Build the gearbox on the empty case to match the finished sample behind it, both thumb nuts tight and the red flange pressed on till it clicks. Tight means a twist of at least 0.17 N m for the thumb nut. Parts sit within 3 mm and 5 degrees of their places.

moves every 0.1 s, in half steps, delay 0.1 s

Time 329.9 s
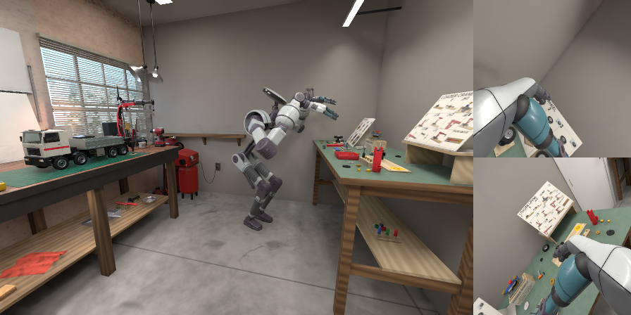C512 R671492618579537548540529413119t521486652i530630654m506630655e552548571 L740463756564533430425504434119t521513652i530370654m506370654e692530854

hold
Li499500500m500502500
Li497500500m500524498
Li494500500m500554482
Li493500499m502566454
Lm503547449
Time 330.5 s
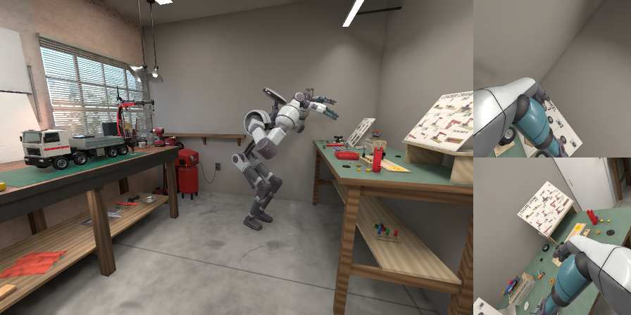C512 R671492618579537548540529413119t521486652i530630654m506630655e552548571 L740463756564533430425504434101t521514652i525371653m506413644e692530854

Lm502519464
Lm501505486
Lm500501492
hold
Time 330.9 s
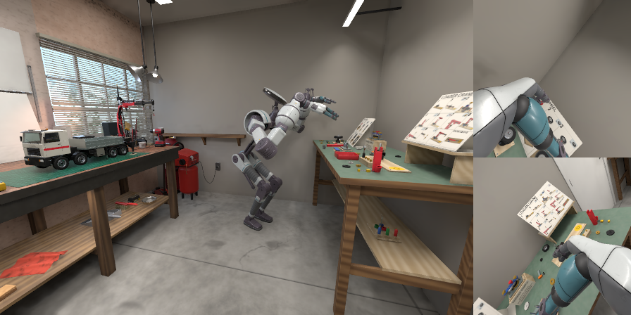C512 R671492618579537548540529413119t521486652i530630654m506630655e552548571 L740463756564533430425504434083t521514652i522374654m508446597e692530854

Ri499500500m500498500 Lm500500496
Ri497500500m500476498
Ri494500500m501446482
Ri493500499m502434454
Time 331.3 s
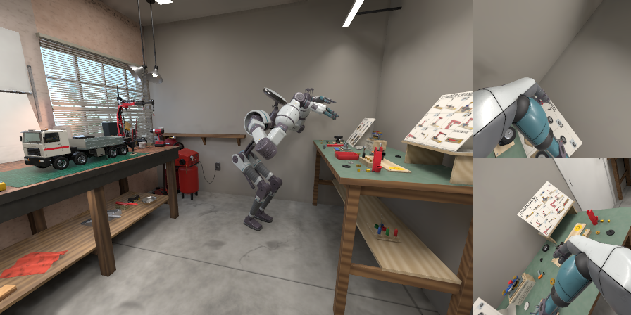C512 R671492618579537548540529413115t521486652i528629654m506614653e552548571 L740463756564533430425504434083t521514652i522374654m508446593e692530854

Rm502453449
Rm502481464
Rm501495486
Rm500498492
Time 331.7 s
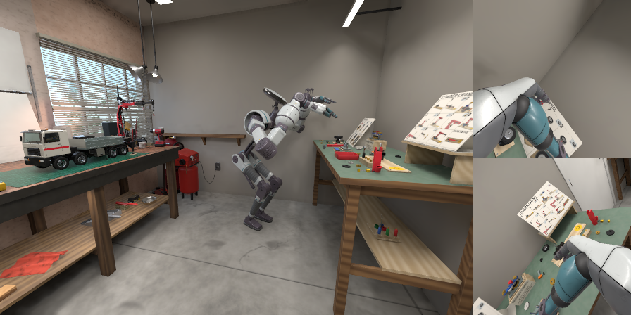C512 R671492618579537548540529413084t521486652i522626654m508555599e552548571 L740463756564533430425504434083t521514652i522374654m508446593e692530854

Rm500500494
R500502500 L500502500
Re492498504 Le496500502
Re487494507 Le492498504
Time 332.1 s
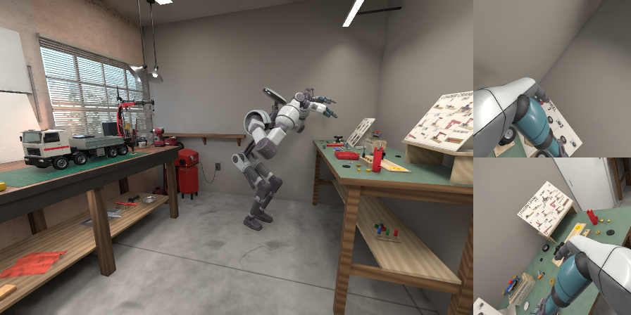C512 R671492618579537548540529413083t521486652i522626654m508555593e552548571 L740463756564533430425504434083t521514652i522374654m508446593e692530854

R500498500e484490508 L500498500e492496504
Re488494506 Le493498502
R500500500 L500500500
hold
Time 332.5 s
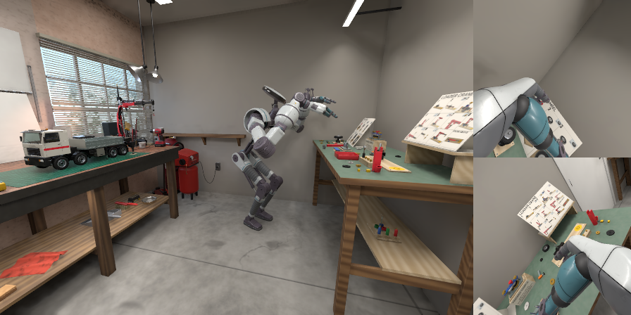C512 R671492618579537548540529413084t521486652i522626654m508555593e549547573 L740462756564532430425504434083t521514652i522374654m508446593e691529855

hold
hold
hold
B501499502
B504495509
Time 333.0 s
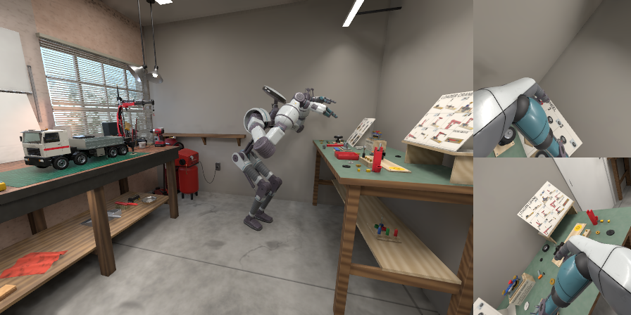C512 R671492618579537548540529413084t521486652i522626654m508555593e549547573 L740463756564533430425504434083t521514652i522374654m508446593e691529855

B509489520
B514482533
B519475544
B524470553
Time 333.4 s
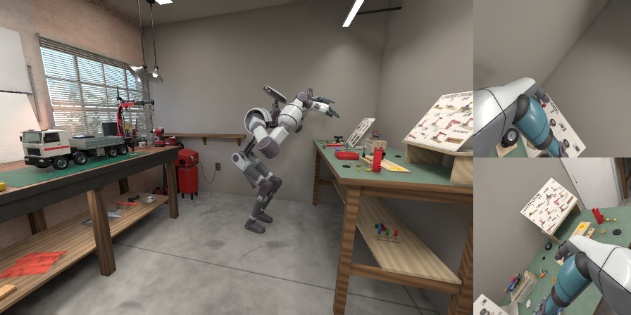C512 R677492619577537552544529415084t521486652i522626654m508555593e558547567 L739463761567532433429504430083t521514652i522374654m508446593e684529856

B527467559
B529466563
B529466564
B528467563
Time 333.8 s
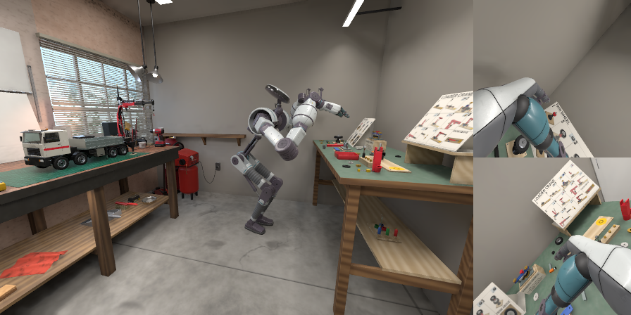C512 R695492622567537564557529423084t521486652i522626654m508555593e586547552 L733462772577532445441504419083t521514652i522374654m508446593e664530858

B526469558
B522473551
B518477541
B513483530
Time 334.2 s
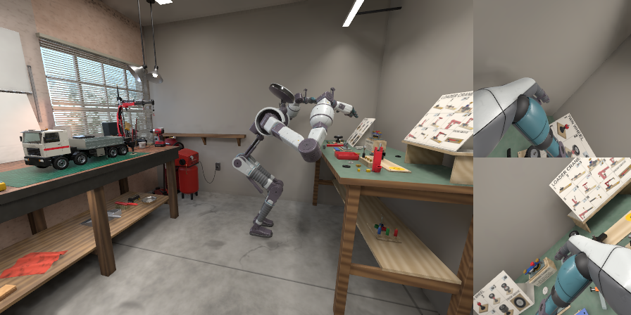C512 R713492629555537574569529434084t521486652i522626654m508555593e617547542 L726462783585533459455504411083t521514652i522374654m508446593e643530857

B508490518
hold
hold
hold
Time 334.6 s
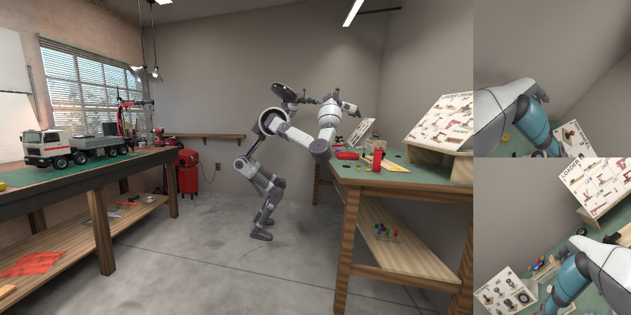C512 R719492633551537578573529438084t521486652i522626654m508555593e629547540 L723463787587533464461504408083t521514652i522374654m508446593e636529856

hold
hold
hold
L500498500
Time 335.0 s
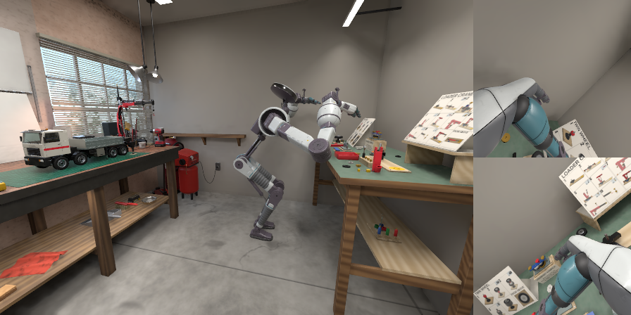C512 R719492633551537578573529438084t521486652i522626654m508555593e628547540 L723463787587533464461504408083t521514652i522374654m508446593e636529856

L499496502
R500502500e493498499 L499492502e507498498
Re487496500 L500486500e508494496
Re484494500 L500482500e508488496
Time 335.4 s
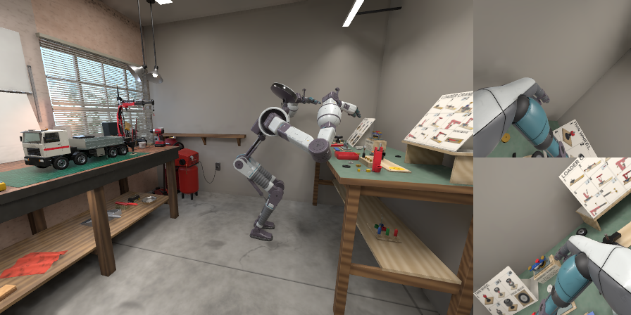C512 R719492633551537578573529438084t521486652i522626654m508555593e628547540 L722462787587533464461504408083t521514652i522374654m508446593e636529856

Re484494500 L498482499e504484498
Re483492499 L498478499e504482498
Re480490499 L500474500e504476498
R500502500e477488500 L500470500e504474498
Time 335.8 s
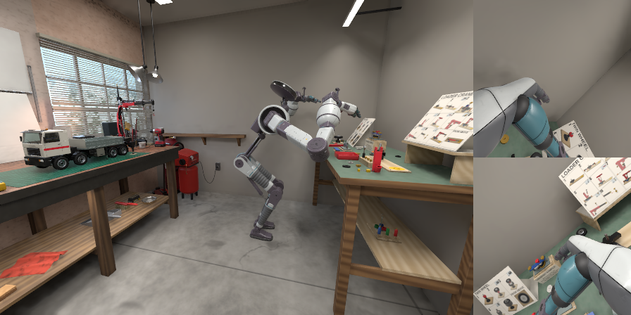C512 R719492633551537578573529438084t521486652i522626654m508555593e625545540 L722458787587532464461504408083t521514652i522374654m508446593e638526855

Re476488501 L500468500e504470498
Re473486502 L500464500e504468498
Re472484500 L500462500e503464500
Re470482499 L500458500e503462500
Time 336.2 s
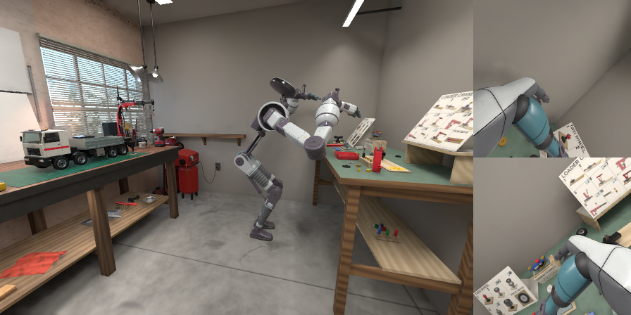C512 R719492633551537578573529438084t521486652i522626654m508555593e620543540 L722451787587533464461504408083t521514652i522374654m508446593e639520855

R500504500e470482502 L498458499e503460500
Re470480502 L500454500e503458500
Re470480502 L500454500e503456500
Re470480502 L500452500e503456500
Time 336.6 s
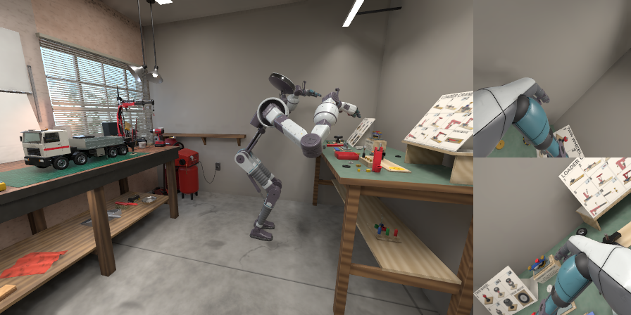C512 R719492633551537578573529438084t521486652i522626654m508555593e614539540 L722442787587532464461504408083t521514652i522374654m508446593e639511854

Re469478503 L500452500e503454500
Re468476502 L500450500e503454500
Re468476502 L498450499e500452500
Re468474505 L498452499e500456500
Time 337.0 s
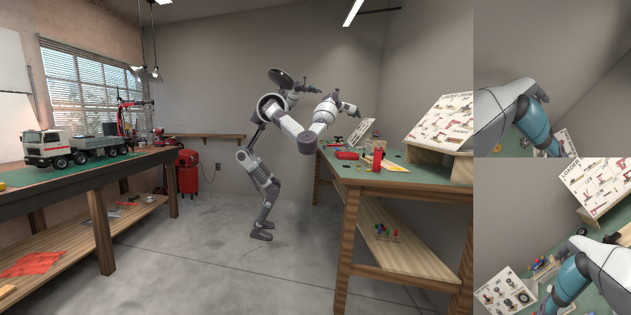C512 R719492633551537578573529438084t521486652i522626654m508555593e608534541 L722432787587532464461504408083t521514652i522374654m508446593e640502854

R499502502e466472504 L500452500498500499500e498456499
Re466470504 L500454500e498458499
Re468470505 L500456500e498458499
Re467470507 L497456500e500458497
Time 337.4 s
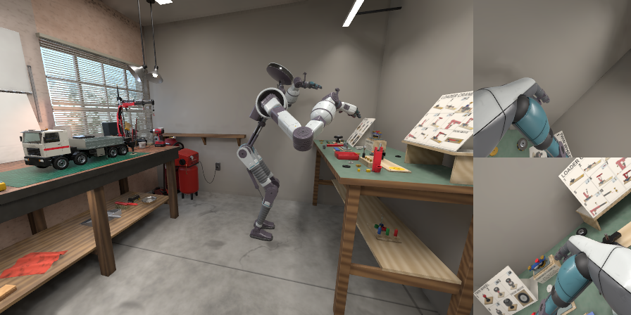C512 R719492633551537578573529438084t521486652i522626654m508555593e601528542 L722422787588532464461504408083t521514652i522374654m508446593e640492854

R498502499e467466507 L500456500e498458499
Re467466507 L500456500e498458499
Re468466508 L500460500e497460498
Re470464509 L498462499e497464498
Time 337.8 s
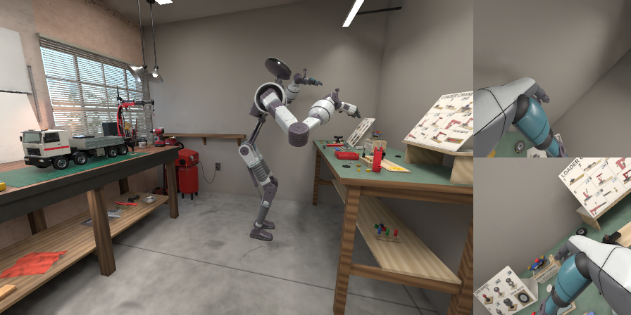C512 R719492633551537578573529438084t521486652i522626654m508555593e593520543 L722412787588532464461504408083t521514652i522374654m508446593e640482854

R500500500e470462509 L500466500e495468496
Re470460509 L500468500e494472495
R498498499e475464508 L500472500e495474496
Re479472507 L500476500e498478496
